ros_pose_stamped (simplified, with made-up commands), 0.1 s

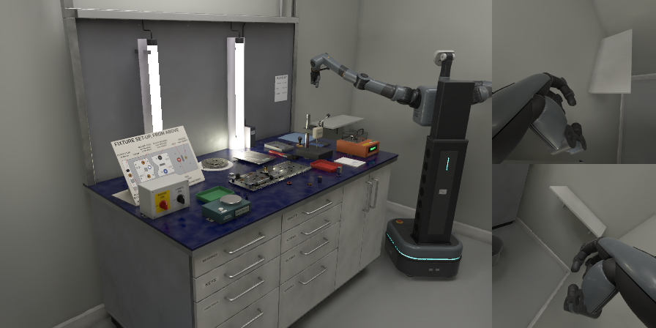R 521 -122 174, 0 0 -100, 54 84 0, 10, tips 17 28 108, 26 65 109, 6 44 75, -13 40 67. L 443 743 332, 0 -1 -100, -100 7 0, 18, tips 18 -23 108, 26 -70 109, 6 -44 75, -13 -40 67. Base. Camera -2547 1215 733, 95 1 -32, 2 -100 0
right_pose: {position: {x: 0.5207, y: -0.1217, z: 0.1738}, orientation: {x: -0.282, y: -0.960, z: -0.002, w: 0.001}}
right_gripper: {position: 0.0102}
right_thumb: {thumb_x: 0.0170, thumb_y: 0.0277, thumb_z: 0.1076}
right_index: {index_x: 0.0256, index_y: 0.0649, index_z: 0.1092}
right_middle: {middle_x: 0.0056, middle_y: 0.0439, middle_z: 0.0749}
right_ring: {ring_x: -0.0131, ring_y: 0.0401, ring_z: 0.0665}
left_pose: {position: {x: 0.4431, y: 0.7433, z: 0.3319}, orientation: {x: 0.683, y: -0.730, z: 0.005, w: 0.003}}
left_gripper: {position: 0.0176}
left_thumb: {thumb_x: 0.0176, thumb_y: -0.0228, thumb_z: 0.1076}
left_index: {index_x: 0.0261, index_y: -0.0698, index_z: 0.1087}
left_middle: {middle_x: 0.0056, middle_y: -0.0441, middle_z: 0.0746}
left_ring: {ring_x: -0.0131, ring_y: -0.0402, ring_z: 0.0666}
base: {forward: 0.0000, left: 0.0000, turn_left: 0.000}

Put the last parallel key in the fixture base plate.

right_pose: {position: {x: 0.5202, y: -0.1218, z: 0.1742}, orientation: {x: -0.282, y: -0.960, z: -0.002, w: 0.001}}
right_gripper: {position: 0.0101}
right_thumb: {thumb_x: 0.0171, thumb_y: 0.0278, thumb_z: 0.1076}
right_index: {index_x: 0.0253, index_y: 0.0650, index_z: 0.1092}
right_middle: {middle_x: 0.0056, middle_y: 0.0438, middle_z: 0.0746}
right_ring: {ring_x: -0.0132, ring_y: 0.0402, ring_z: 0.0662}
left_pose: {position: {x: 0.4427, y: 0.7424, z: 0.3325}, orientation: {x: 0.683, y: -0.730, z: 0.006, w: 0.003}}
left_gripper: {position: 0.0178}
left_thumb: {thumb_x: 0.0175, thumb_y: -0.0224, thumb_z: 0.1073}
left_middle: {middle_x: 0.0056, middle_y: -0.0440, middle_z: 0.0740}
left_ring: {ring_x: -0.0132, ring_y: -0.0401, ring_z: 0.0667}
